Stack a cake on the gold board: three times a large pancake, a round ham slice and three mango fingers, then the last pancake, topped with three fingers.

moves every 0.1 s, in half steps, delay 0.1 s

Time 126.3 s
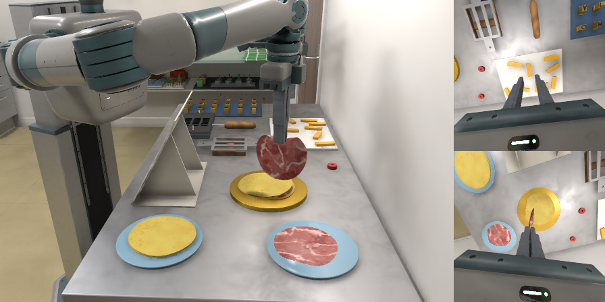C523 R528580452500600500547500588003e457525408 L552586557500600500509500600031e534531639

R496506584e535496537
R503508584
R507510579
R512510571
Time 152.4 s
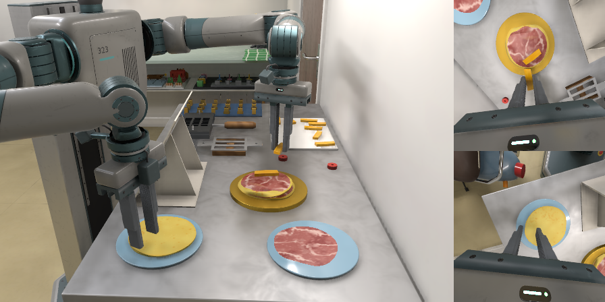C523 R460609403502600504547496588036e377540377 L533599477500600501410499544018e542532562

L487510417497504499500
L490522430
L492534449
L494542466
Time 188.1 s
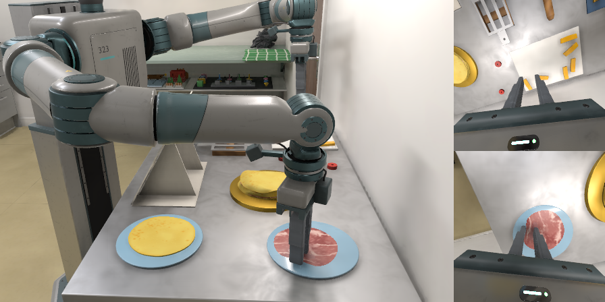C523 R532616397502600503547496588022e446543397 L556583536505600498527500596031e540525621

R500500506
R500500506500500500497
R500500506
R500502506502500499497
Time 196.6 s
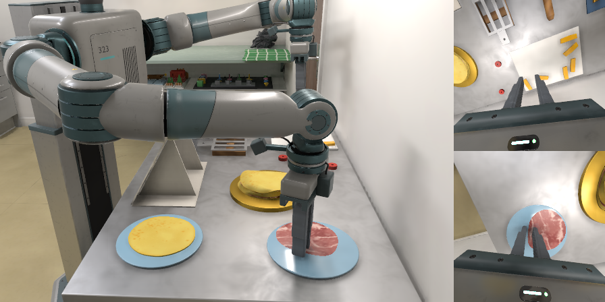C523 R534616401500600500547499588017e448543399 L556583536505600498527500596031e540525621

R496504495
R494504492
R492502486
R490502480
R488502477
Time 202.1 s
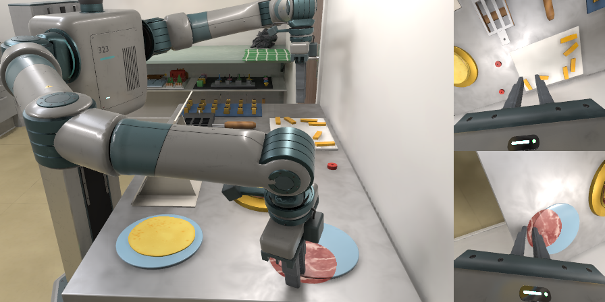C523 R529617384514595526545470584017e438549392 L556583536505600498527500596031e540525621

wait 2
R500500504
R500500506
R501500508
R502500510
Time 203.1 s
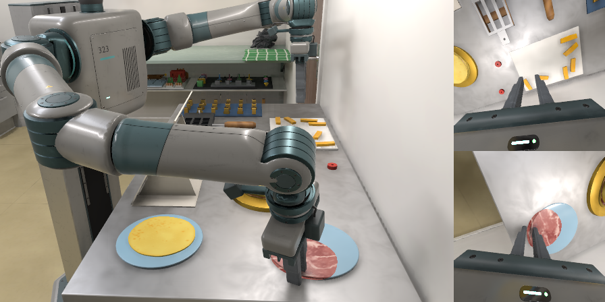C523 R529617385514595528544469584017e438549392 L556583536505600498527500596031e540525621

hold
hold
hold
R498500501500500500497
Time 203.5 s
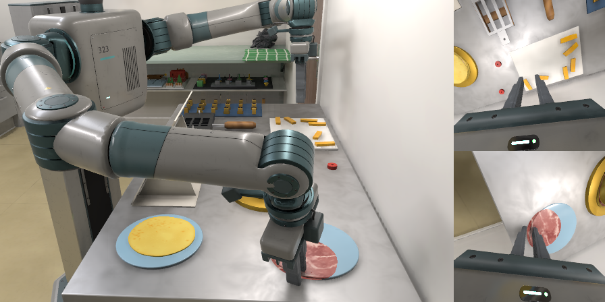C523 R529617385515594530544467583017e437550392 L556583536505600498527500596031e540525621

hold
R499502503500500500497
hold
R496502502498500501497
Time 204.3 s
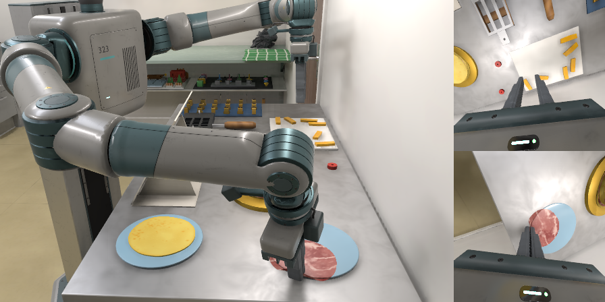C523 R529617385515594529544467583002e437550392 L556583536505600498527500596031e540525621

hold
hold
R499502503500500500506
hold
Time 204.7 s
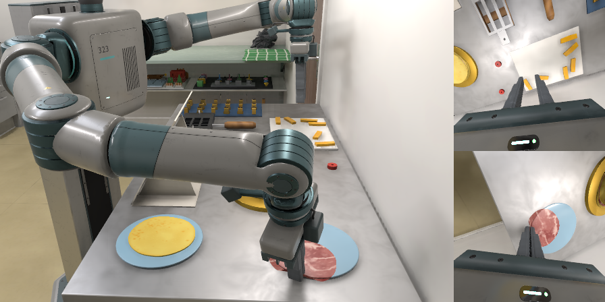C523 R529617385515594530544467583002e437550392 L556583536505600498527500596031e540525621

hold
R500502504
hold
R500500504
hold
hold
R498500505
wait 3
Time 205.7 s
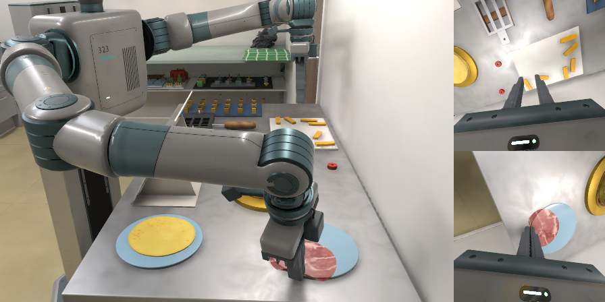C523 R529617386515594530544467583002e437550392 L556583536505600498527500596031e540525621

hold
R500496504498500501500
R500492504
R500484506496500502500
R500476506494500502500
R501466508493500503500
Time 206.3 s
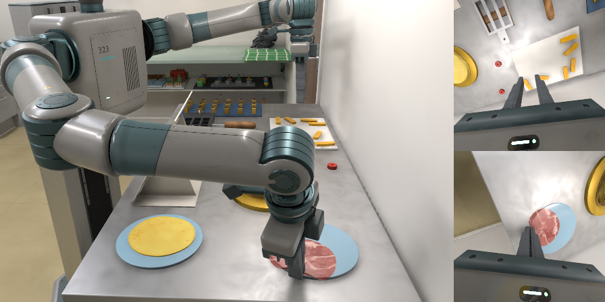C523 R529616386515595529544468584002e437549392 L557583536505600498527500596031e540525621

R502460510491500504500
R504456514492500506500
R505452517490500506500
R507446523488500507500
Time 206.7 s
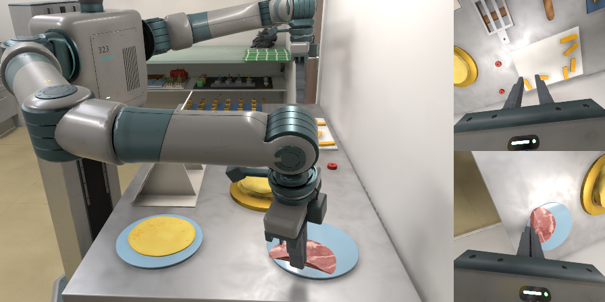C523 R530611387513596525545472585002e438546392 L556583536505600498527500596031e540525621

R507442527484500509500
R508440529482500510500e531450522
R509440533480500510500
R508440536480500510500
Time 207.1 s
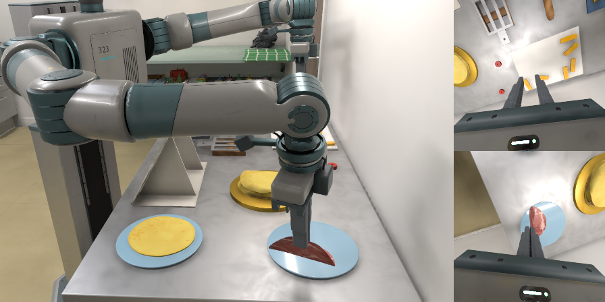C523 R532603391509598517546480587002e441539394 L556583536505600498527500596031e540525621

R508438536482500510500
R507440536484500509500
R504440535488500507500
R501442534489500505500
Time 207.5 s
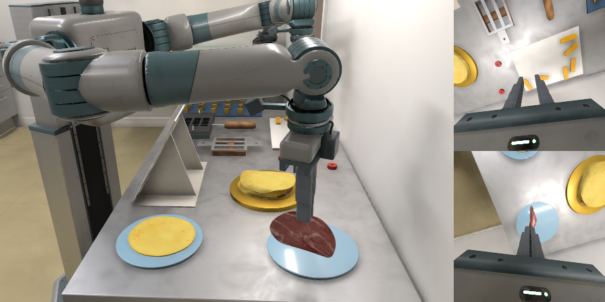C523 R533593396504600508547492588002e445532398 L557583536505600498527500596031e540526621

R498444531491500504500
R496452528
R497460523495500504500
R498470516
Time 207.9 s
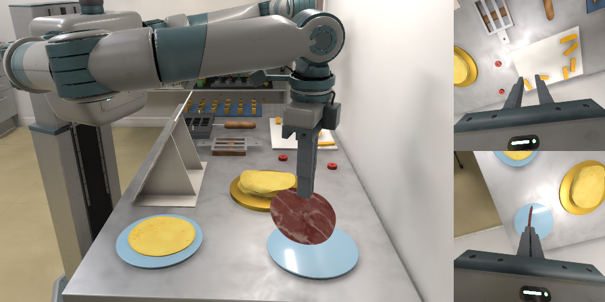C523 R534584401501600502547498588002e448525400 L556583536505600498527500596031e540526621

R498478512
R499486507498500501500
hold
hold
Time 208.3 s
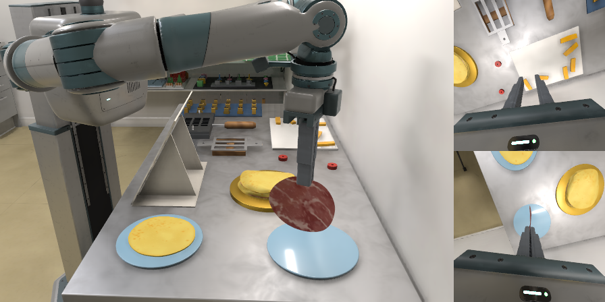C523 R534581403500600501547499588002e449524401 L557584536505600498527500596031e540526621

hold
hold
hold
hold
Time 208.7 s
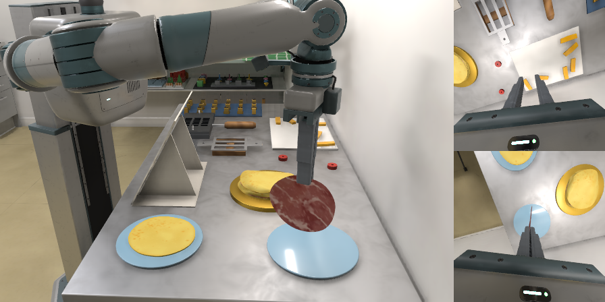C523 R534581403500600500547500588002e449523402 L556583536505600498527500596031e540526621

hold
hold
hold
R495498504
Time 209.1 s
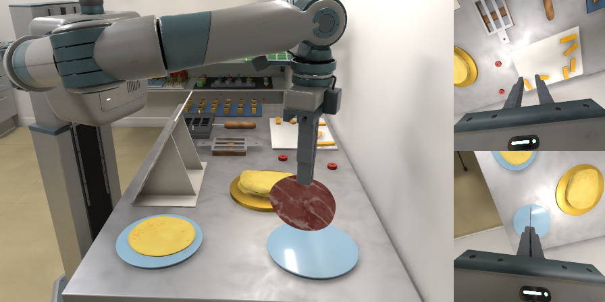C523 R534581403500600500547500588002e449523402 L556583536505600498527500596031e540526621

R495496509
R492496516
R490494524
R490492532
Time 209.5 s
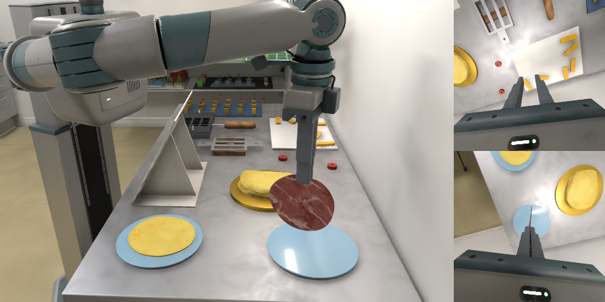C523 R534581404500600500547500588002e449523401 L557583536505600498527500596031e540526621

R490490539
R489490546
R487490551
R485488558
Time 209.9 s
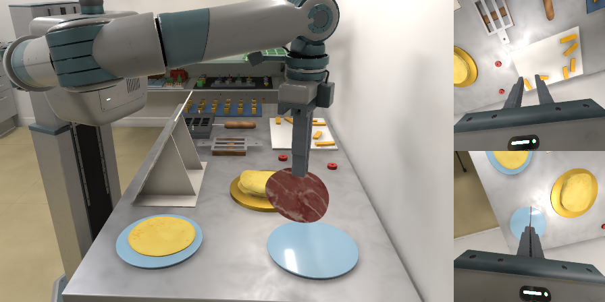C523 R532580410500600500547500588002e448523401 L556583536505600498527500596031e540526621

R484488565
R483486572
R481484579
R481484584
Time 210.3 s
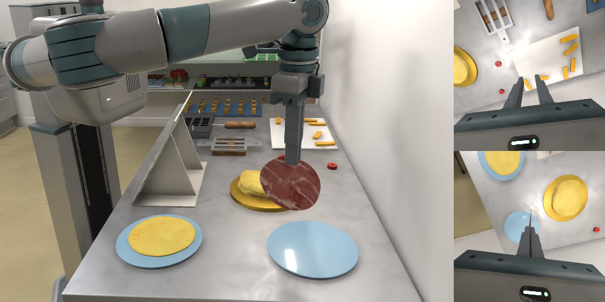C523 R530578419500600500547500588002e448522401 L556583536505600498527500596031e540526621

R482484586
R482486586
R484488585
R486490586
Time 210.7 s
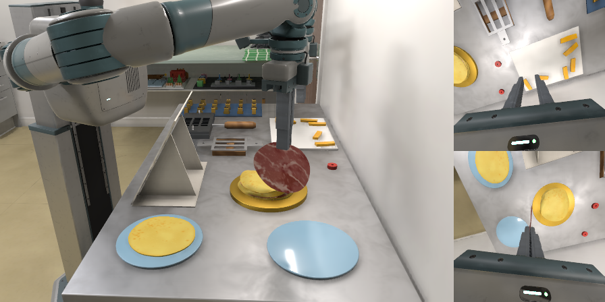C523 R528576432500600500547500588002e449520402 L557583536505600498527500596031e540526621

R489492587
R492494588
R493496587e532490530
R498498588
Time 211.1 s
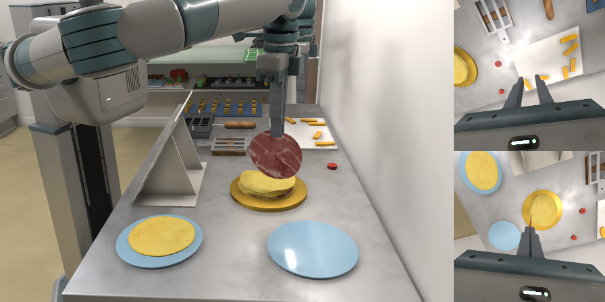C523 R526575448500600500547500588002e453518407 L557584536505600498527500596031e540526621

R500500587
R504502587
R510506585
R513506577
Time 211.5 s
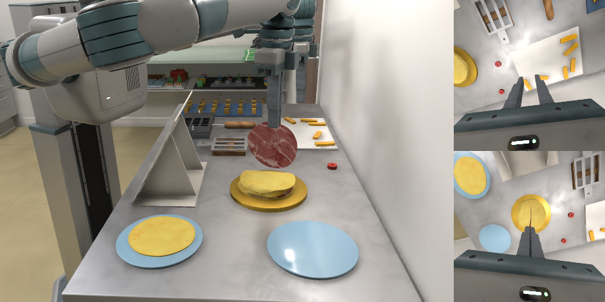C523 R527575460500600500547500588002e458517411 L557583536505600498527500596031e540525621

R515508567
R515506552
R513508540
R510506528
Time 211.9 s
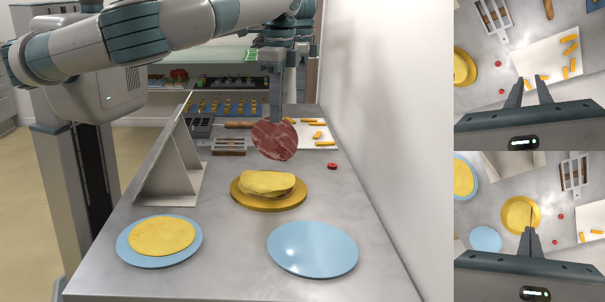C523 R530576472499600500547500588002e465517419 L557584536505600498527500596031e540525621

R508504518
R505500511
hold
hold
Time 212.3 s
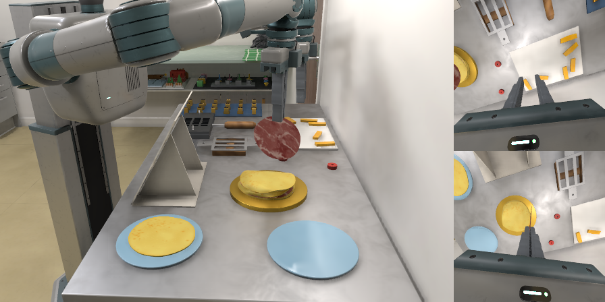C523 R531577475500600500547500588002e466518421 L557584536505600498527500596031e540525621

hold
hold
hold
hold
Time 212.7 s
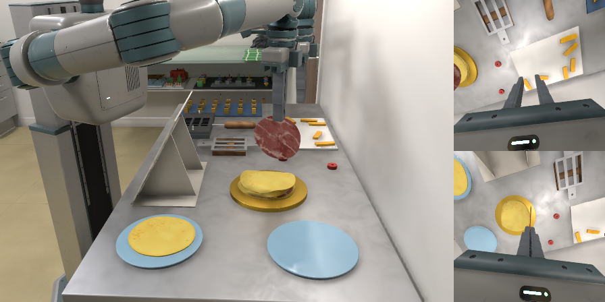C523 R531577475500600500547500588002e466518421 L557584536505600498527500596031e540525621

R495500498
hold
hold
hold
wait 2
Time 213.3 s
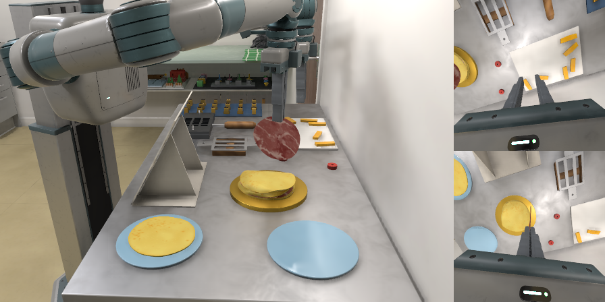C523 R531577475500600500547500588002e466518421 L557584536505600498527500596031e540525621

hold
hold
hold
hold
R497500499
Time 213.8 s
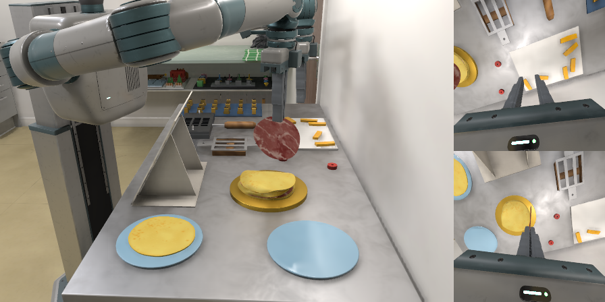C523 R531578475500600500547500588002e466518421 L557584536505600498527500596031e540525621

R497504499
R498512496
R498516496
R500522494
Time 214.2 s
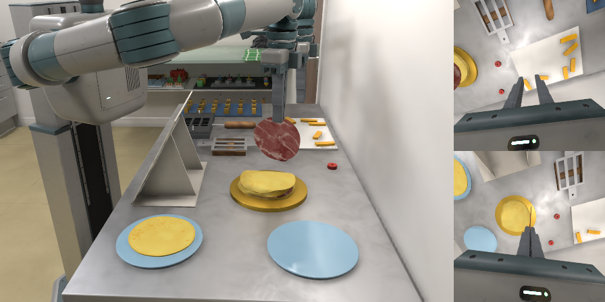C523 R531578475500600500547500588002e466518421 L557584536505600498527500596031e540525621

R499526492
R495530487501500497500
R490530482503500497500
R486528478505500496500
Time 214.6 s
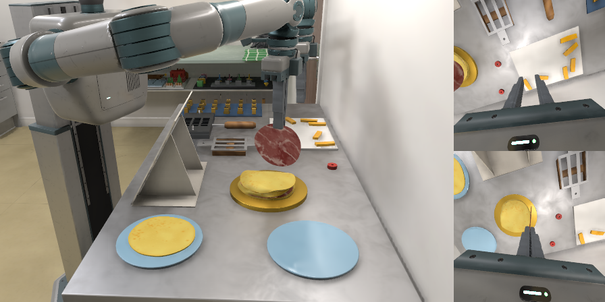C523 R532582474500600500547500588002e466521419 L557584536505600498527500596031e540525621

R485528474507500497500
R485526474507500497500
R485526474506500498500
R485524474506500498500e477518471
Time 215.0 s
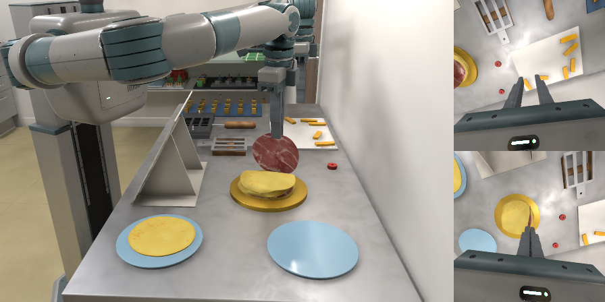C523 R530587470502600503547496588002e463524414 L557583536505600498527500596031e540525621

R484524472506500498500
R482524473507500497500
R482526473507500497500
R482526473507500495500
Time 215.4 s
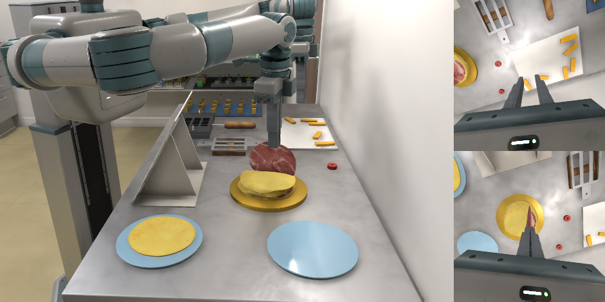C523 R528591466503600506547493588002e459527409 L557583536505600498527500596031e540525621

R483524475507500495500
R483524475508500494500
R483522475511500495500
R483524475513500495500
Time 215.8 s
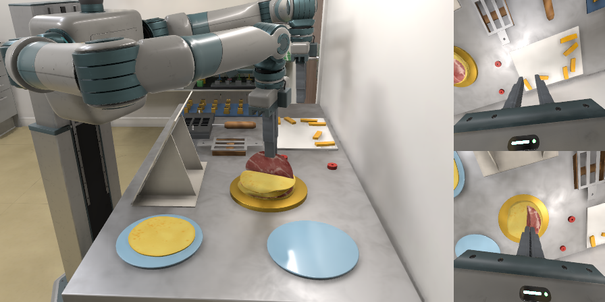C523 R525596462506599511546488588002e452532403 L557584536505600498527500596031e540525621

R485522474512500493500
R485522474512500493500
R485522474512500493500
R485522474512500493500
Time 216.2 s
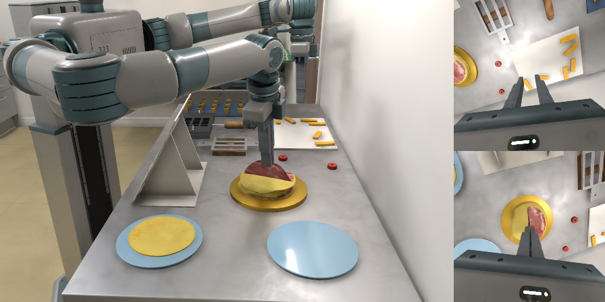C523 R523599458509598517546481587002e447536399 L557584536505600498527500596031e540525621

R485522474512500493500
R485520476512500493500
R487516479511500495500
R489512485509500496500
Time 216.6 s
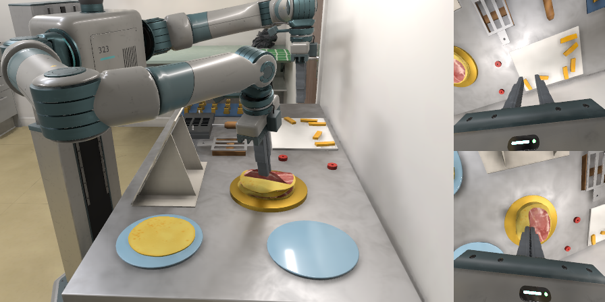C523 R521603454512596523545474585002e440540394 L557583536505600498527500596031e540525621

R492508490
R493504494504500498500
hold
R497500499
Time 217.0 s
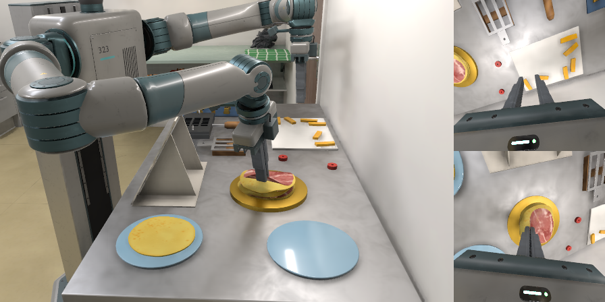C523 R520605452514595527545470584002e437543391 L556583536505600498527500596031e540525621

hold
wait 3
R499498503
hold
hold
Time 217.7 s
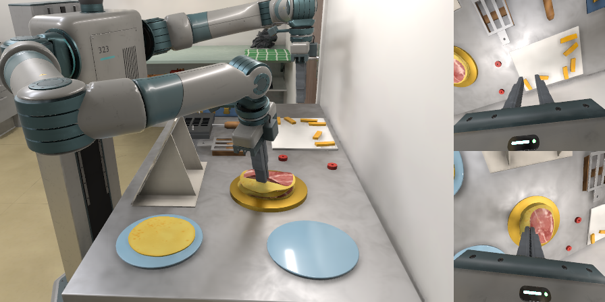C523 R520605452514595527545469584002e436543391 L556583536505600498527500596031e540525621

hold
R498498501500500500526
hold
hold
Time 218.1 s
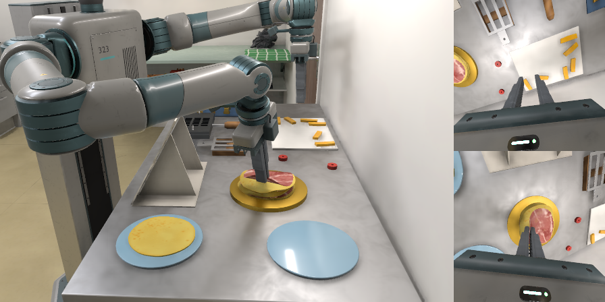C523 R520605452514595527545469584028e437543391 L556583536505600498527500596031e540525621

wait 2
R497496499
R497490497
R493484494
R492480492
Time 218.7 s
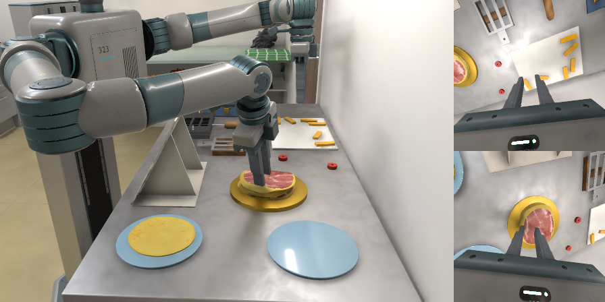C523 R520605452514595527545469584028e437543391 L557583536505600498527500596031e540525621

R490476487
R489472483498500501500
R485468476494500502500
R484466472493500503500
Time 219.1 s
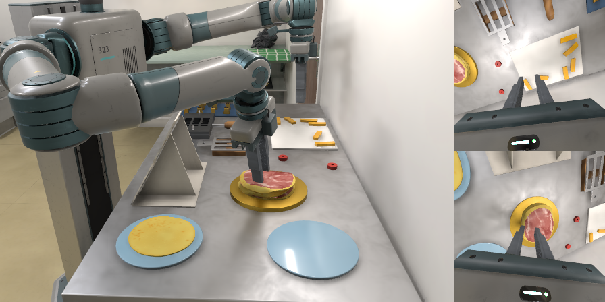C523 R519601449514595527545470584028e435541390 L556583536505600498527500596031e540525621

R484468472491500504500
R483472475493500503500
R485478480494500502500
R489484485496500502500
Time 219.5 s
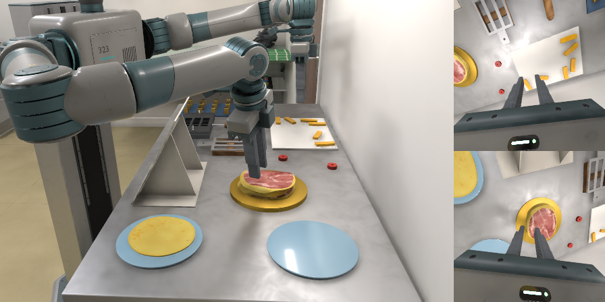C523 R517596445512597523545474585028e434538390 L556583536505600498527500596031e540525621

hold
R496494495498500501500
hold
hold
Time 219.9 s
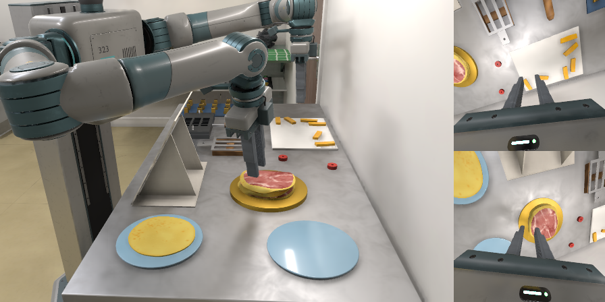C523 R516595444512597522545475586028e433537389 L556583536505600498527500596031e540525621

hold
R490498491
R483496481498500501500
R473494466e476492489
R465490454496500502500
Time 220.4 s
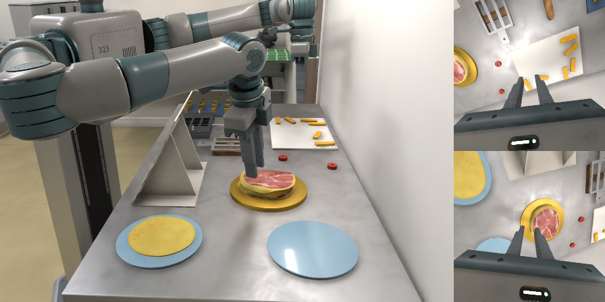C523 R515595442511597521546476586028e432536389 L557584536505600498527500596031e540525621

R455488439494500502500
R447484425494500502500
R440482415493500505500
R435480408493500505500
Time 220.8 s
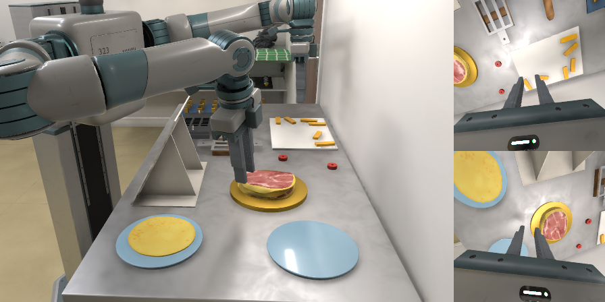C523 R507593431510598518546479586028e422535385 L556583536505600498527500596031e540526621

R432482405493500505500
R430482406493500503500e428490478
R434484411493500503500
R441486421
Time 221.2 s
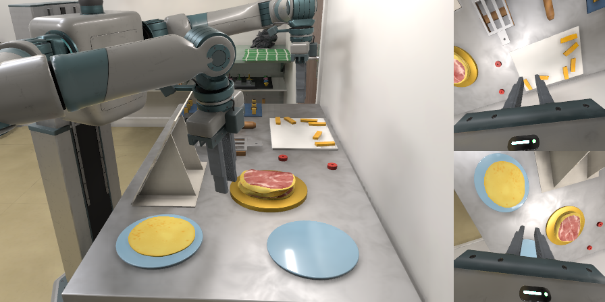C523 R498591418508598515546482587028e413534382 L556583536505600498527500596031e540526621

R454488437495500504500
R468490455
R480494474
hold
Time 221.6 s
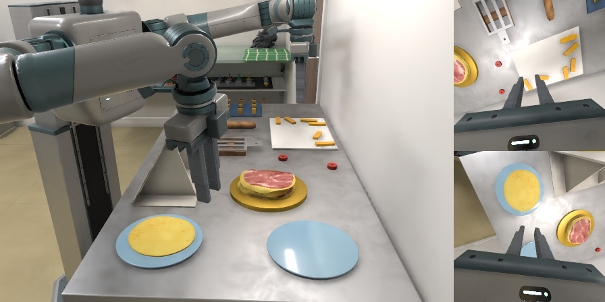C523 R491589407507599513546485587028e404533379 L556583536505600498527500596031e540526621

hold
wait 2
L506506498500496496500
L512514493500490494500
L523528484500482489500
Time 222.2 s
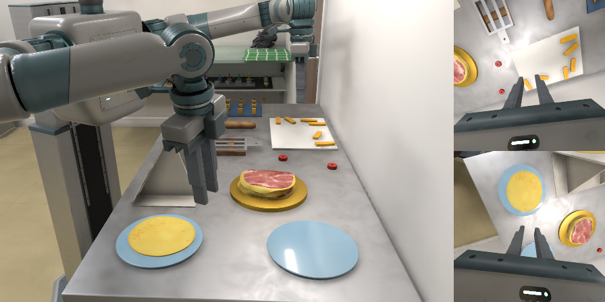C523 R490589407506599513546486587028e403533379 L557584536505600498526500596031e540526620

L533538475498474486500
L541548470499468481500
L544554466498464479500
L545554468497464477500
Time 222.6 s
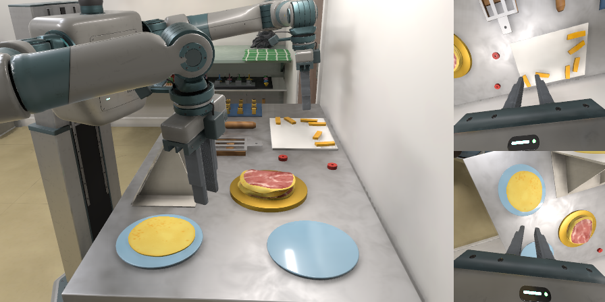C523 R490589407506599513546486587028e403533379 L562590531513599500512499599031e542528615

L542554471498464479500
L540556477497472482500
L534560483499480487500e508526468
L528566490499488492500
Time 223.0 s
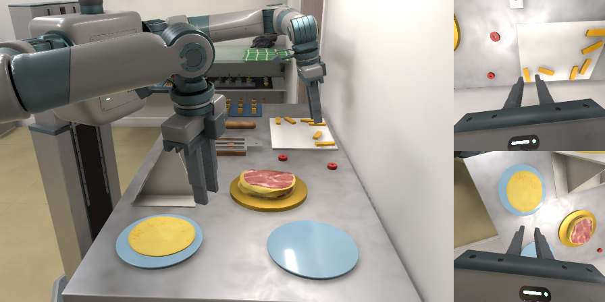C523 R490589407506599513546486587028e403533379 L568598527522597502495499600031e544531611

L524564494
L519558499
L515550500
L509540501
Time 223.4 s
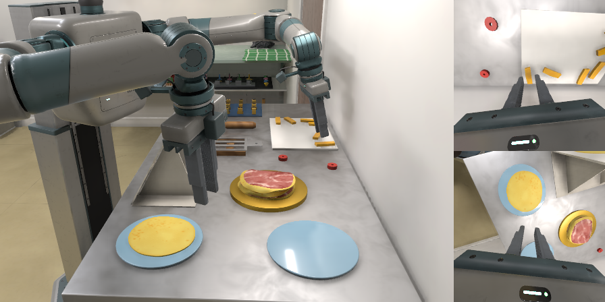C523 R490589407506599513546486587028e403533379 L573608526525597503490500599031e544536608

L507534501
L505524502
L503516503
L501508502
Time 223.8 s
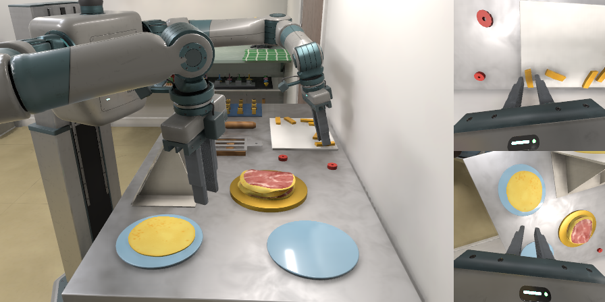C523 R490589407506599513546486587028e403533379 L574614526526597503490500599031e545539608

hold
hold
hold
L499498503500500500496
hold
